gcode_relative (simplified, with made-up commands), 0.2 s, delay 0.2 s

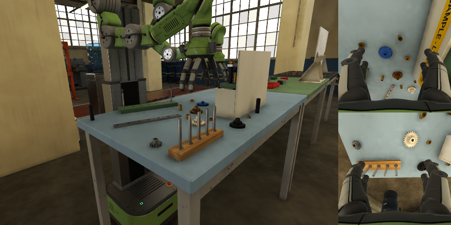R 600 -160 1035, 0 0 -100, 0 100 0, 126, tips 18 -74 147, 18 74 147, -18 74 147, -18 -74 147. L 406 260 1009, 0 0 -100, 100 0 0, 126, tips 18 74 147, 18 -74 147, -18 -74 147, -18 74 147. Base. Camera 965 -683 1118, -68 68 -27, 72 70 -3

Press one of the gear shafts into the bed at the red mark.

T1 G91 G1 X10.7 Y0.6 Z-5.6 A0.0 B0.0 C0.0 S105.1
T1 M100 (thumb) 0.0 6.7 0.2
T1 M100 (index) 0.0 -7.0 0.3
T1 M100 (middle) 0.0 -7.0 0.3
T1 M100 (ring) 0.0 7.0 0.3
T2 G91 G1 X0.8 Y0.1 Z-0.3
